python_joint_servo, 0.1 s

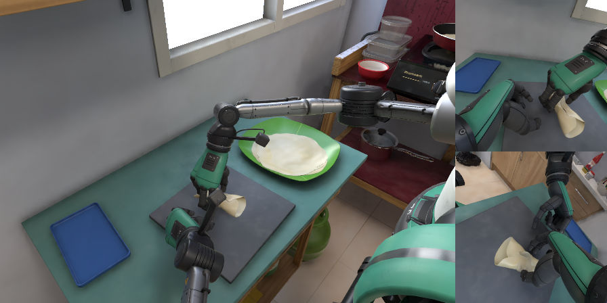R joints 79 14 -76 72 91 -74 -51, 507 56 33, 3 -15 -99, -23 96 -15, 44, tips 15 18 124, 24 77 125, 6 77 125, -10 40 65, -21 39 59. L joints 37 71 -54 125 31 -32 99, 485 139 44, 16 -69 -71, -97 -23 0, 24, tips 15 -19 125, 15 -74 125, 6 -43 74, -10 -40 66, -22 -39 60. Torso joints 229. Base. Camera 150 411 611, 51 -57 -65, -74 -67 0
right.servo_j([1.378, 0.246, -1.324, 1.251, 1.590, -1.295, -0.894])
right.gripper.move(0.044)
right.move_thumb(0.015, 0.018, 0.124)
right.move_index(0.024, 0.077, 0.125)
right.move_middle(0.006, 0.077, 0.125)
right.move_ring(-0.010, 0.040, 0.065)
right.move_little(-0.021, 0.039, 0.059)
left.servo_j([0.654, 1.241, -0.940, 2.188, 0.532, -0.565, 1.732])
left.gripper.move(0.024)
left.move_thumb(0.015, -0.019, 0.125)
left.move_index(0.015, -0.074, 0.125)
left.move_middle(0.006, -0.043, 0.074)
left.move_ring(-0.010, -0.040, 0.066)
left.move_little(-0.022, -0.039, 0.060)
torso.move(0.229)
base.move(0.000, 0.000, 0.000)

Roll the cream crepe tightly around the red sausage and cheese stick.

right.servo_j([1.381, 0.243, -1.328, 1.248, 1.588, -1.300, -0.891])
right.gripper.move(0.040)
right.move_thumb(0.015, 0.021, 0.124)
right.move_index(0.024, 0.076, 0.125)
right.move_middle(0.006, 0.075, 0.125)
right.move_ring(-0.009, 0.040, 0.066)
right.move_little(-0.021, 0.038, 0.059)
left.move_thumb(0.015, -0.019, 0.124)
left.move_middle(0.006, -0.043, 0.075)
left.move_ring(-0.010, -0.041, 0.066)
left.move_little(-0.021, -0.039, 0.060)
